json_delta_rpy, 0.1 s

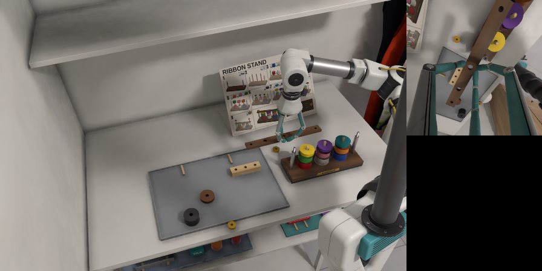R 503 -137 178, 1 0 -100, -97 26 -1, 20, tips 0 -30 199, 9 6 196, -4 7 196. Base. Camera -201 530 1133, 65 -31 -70, -49 -87 -7

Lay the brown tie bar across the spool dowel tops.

{"arm": {"position": {"x": -13.1, "y": -18.1, "z": 7.0}, "grip": 0.03}}
